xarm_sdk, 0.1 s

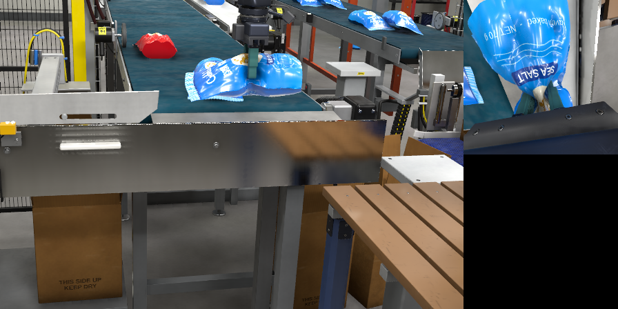R 560 394 138, 0 0 -100, -100 -5 0, 24. Camera -868 770 452, 92 -22 -34, -22 -98 5
arm.set_servo_cartesian([560.3, 393.5, 138.5, -179.9, -0.1, -87.1])
arm.set_gripper_position(184)

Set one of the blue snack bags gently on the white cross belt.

arm.set_servo_cartesian([540.3, 399.6, 76.1, -179.9, -0.1, -89.9])
arm.set_gripper_position(158)
